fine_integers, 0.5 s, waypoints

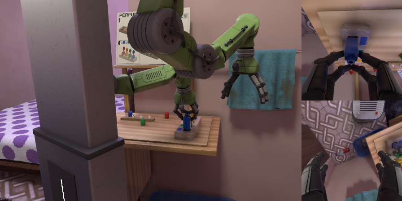R 459 -236 238, 2 0 -100, -1 100 0, 126, tips 18 -74 147, 18 74 147, -18 74 147, -18 -74 147. L 481 31 113, 43 16 -89, -37 93 -1, 26, tips 19 19 147, 18 -22 147, -18 -6 142, -18 5 142. Base. Camera -461 -593 472, 72 65 -24, 66 -75 -4
45938,-23579,23760,-202,31195,3,12610,1844,-7398,14661,1842,7374,14669,-1842,7374,14669,-1842,-7382,14666,48125,3104,11276,-5037,26200,1122,2572,1884,1928,14671,1842,-2244,14656,-1842,-563,14189,-1842,510,14182,0,0,0

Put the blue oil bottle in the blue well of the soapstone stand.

45901,-23556,23784,-200,31193,-21,12610,1844,-7381,14669,1842,7362,14675,-1842,7362,14675,-1842,-7362,14675,48261,3276,9755,-5202,26067,1067,1052,1787,-73,13870,1842,759,13357,-1842,742,13489,-1842,-691,13581,7,-11,-2
